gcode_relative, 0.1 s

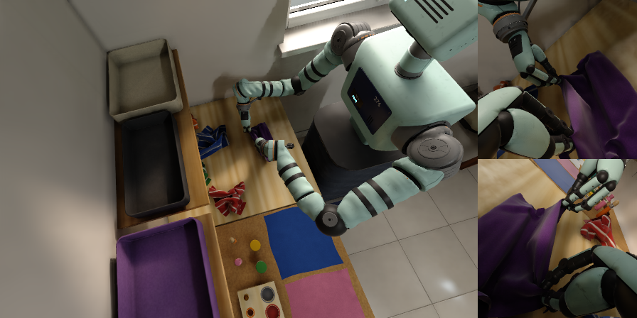R 447 -207 47, 0 0 -100, 27 96 0, 0, tips 16 37 104, 24 45 104, 4 36 104. L 419 -62 82, 1 0 -100, -33 94 0, 0, tips 12 -33 105, 18 -41 105, 3 -39 106. Base. Camera 568 332 955, -4 -40 -92, -96 25 -7

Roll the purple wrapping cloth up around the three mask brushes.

T1 G91 G1 X-2.3 Y-1.7 Z5.4 A0.0 B0.0 C-1.4 S0.0
T2 G91 G1 X0.1 Y1.9 Z-0.9
